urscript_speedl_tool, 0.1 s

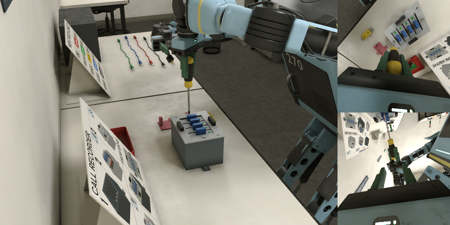R 2 427 1249, 26 0 -97, 97 0 26, 44. L 46 443 1077, 0 100 0, -59 0 -81, 29. Base. Camera 702, -2 48 88, 100 4 0

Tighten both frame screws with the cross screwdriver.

speedl(in_tool([0.000, 0.000, 0.000, 0.00, 0.00, 0.00]), a=5) # right
rq_move(152) # right
speedl(in_tool([0.007, 0.007, 0.000, 0.06, -0.06, 0.66]), a=5) # left
rq_move(255) # left
set_base([0.000, 0.000, 0.00])
